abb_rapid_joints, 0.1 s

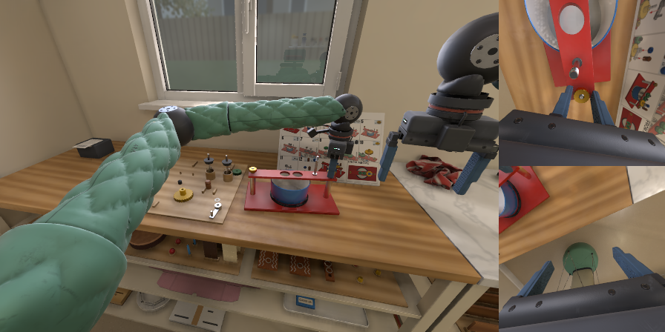R joints 114 49 -85 125 -64 99 -101, 556 -149 261, 0 0 -100, 0 -100 0, 110. L joints 98 25 -89 94 97 -94 -24, 795 -11 123, 0 0 -100, 100 -5 0, 34. Torso joints 505. Base. Camera 147 32 462, 82 33 -48, 37 -93 0
T_ROB_R: MoveAbsJ [113.5,48.6,-85.0,125.4,-64.4,98.9,-100.5], vmax, fine, tool0;
T_ROB_R: g_MoveTo 110.0;
T_ROB_L: MoveAbsJ [98.0,25.4,-88.5,94.0,96.8,-94.1,-24.0], vmax, fine, tool0;
T_ROB_L: g_MoveTo 34.3;
Set_torso [505.0];
Set_base [0.0,0.0,0.0];

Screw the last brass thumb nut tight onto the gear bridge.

T_ROB_R: MoveAbsJ [113.6,48.6,-85.0,125.3,-64.3,99.0,-100.5], vmax, fine, tool0;
T_ROB_L: MoveAbsJ [99.2,25.3,-89.9,93.8,97.9,-93.4,3.8], vmax, fine, tool0;
Set_torso [503.5];
